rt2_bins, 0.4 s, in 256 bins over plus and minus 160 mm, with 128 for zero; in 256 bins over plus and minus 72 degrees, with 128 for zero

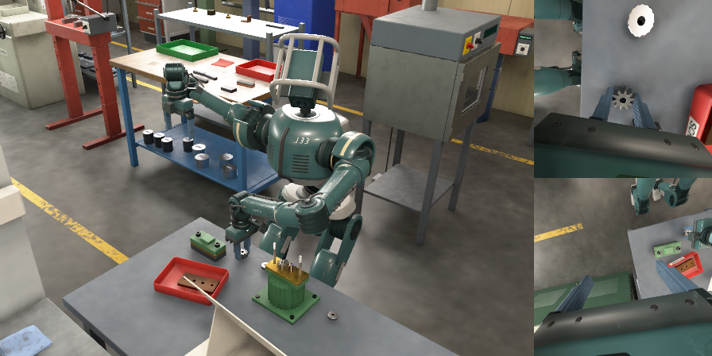R 308 -330 1165, 0 0 -100, 0 100 0, 110. L 341 -11 812, 0 0 -100, 100 0 0, 34. Base. Camera 1287 913 1867, -66 -57 -50, -65 76 0

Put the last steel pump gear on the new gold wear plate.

0 128 128 128 128 128 128 0 128 128 143 128 128 128 255 128 128 128
